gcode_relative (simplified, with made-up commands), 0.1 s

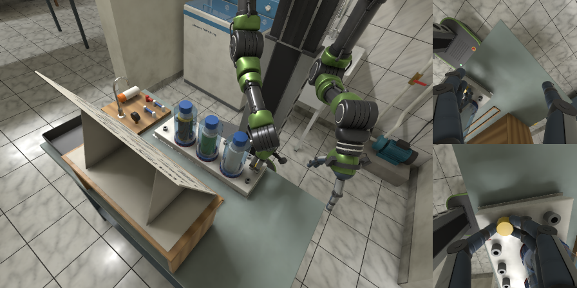R 362 178 59, 0 0 -100, 100 -5 0, 18, tips 0 -20 145, 12 15 147, -12 15 146. L 400 384 207, 0 0 -100, 77 64 0, 126, tips 0 75 145, 12 -73 147, -12 -73 147. Base. Camera 907 275 750, -57 -32 -76, -60 79 12

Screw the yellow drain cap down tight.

T1 G91 G1 X0.0 Y0.0 Z0.0 A0.0 B0.0 C0.0 S4.7
T1 M100 (thumb) 0.0 -9.0 4.0
T1 M100 (index) 0.0 7.0 3.0
T1 M100 (middle) 0.0 6.0 3.0
